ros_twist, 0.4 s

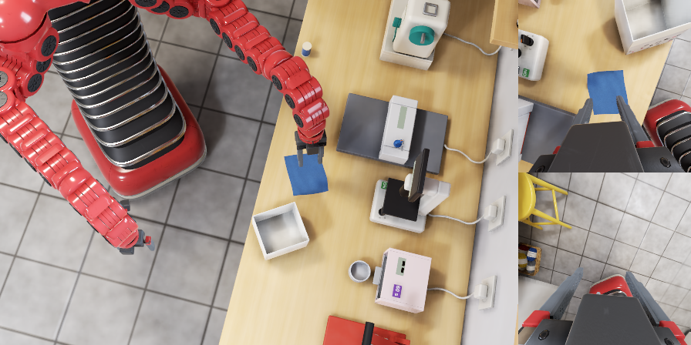R 648 -204 42, 0 0 -100, -52 -85 0, 80. L 699 344 108, 22 -3 -98, -39 -92 -6, 44. Camera 1081 -95 1657, -26 18 -95, 52 86 2

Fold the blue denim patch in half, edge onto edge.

right_twist: {linear: {x: 0.001, y: 0.001, z: 0.000}, angular: {x: 0.00, y: 0.00, z: 0.00}}
right_gripper: {position: 0.080}
left_twist: {linear: {x: 0.002, y: -0.010, z: -0.157}, angular: {x: -0.02, y: 0.27, z: 0.01}}
left_gripper: {position: 0.044}
